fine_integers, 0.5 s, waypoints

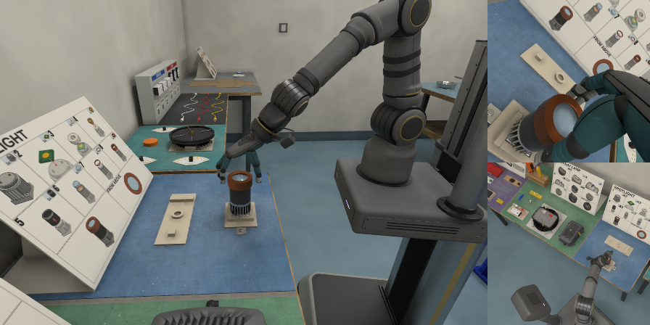R 457 188 933, 0 -1 -100, 99 11 0, 72, tips 13 -3 105, 18 81 105, 3 81 106. Base. Camera 377 730 1256, 12 -88 -45, -99 -13 0
45688,18783,93260,20937,23378,-145,7160,1303,-286,10466,1801,8140,10525,322,8128,10555,0,0,0

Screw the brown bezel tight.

45912,18611,93260,12907,28623,-113,7229,1307,-319,10461,1802,8159,10522,323,8149,10555,-7,-2,-1
